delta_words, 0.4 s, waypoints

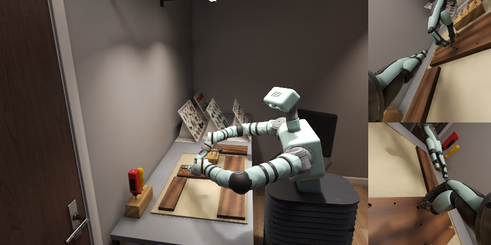R 65 764 1448, -7 100 -4, -84 -9 -54, 0, tips 13 33 104, 20 46 105, 5 46 104. L 10 764 1327, -14 96 24, 48 28 -83, 24, tips 47 -87 62, 22 -120 81, 3 -129 86. Base. Camera 821, -1 31 95, 100 4 0

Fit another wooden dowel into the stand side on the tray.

R right 2 down 1 away 1 open 1t500504499i499497499m499498499 L down 1 away 1 open 1t500500500m500500500 B500500500
